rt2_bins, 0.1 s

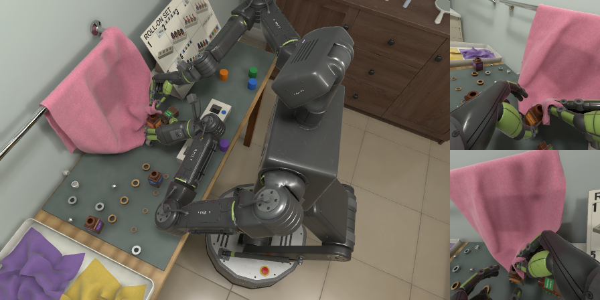R 489 -111 961, 24 67 -71, 94 -34 0, 0, tips 17 36 126, 25 50 126, 6 48 125, -10 43 56, -22 42 51. L 462 -56 923, 65 -49 -57, -61 -79 -1, 62, tips 15 -8 124, 24 -86 126, 7 -85 125, -10 -41 66, -21 -39 59. Base. Camera 141 491 1836, 7 -49 -87, -97 -25 6

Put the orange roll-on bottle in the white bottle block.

0 128 128 128 128 128 128 255 128 128 128 128 128 128 128 128 128 128 128 128 128 128 128 132 124 124 128 127 129 88 128 128 128 128 128 128 128 128 128 128 128 128 128 128 128 128 128 128
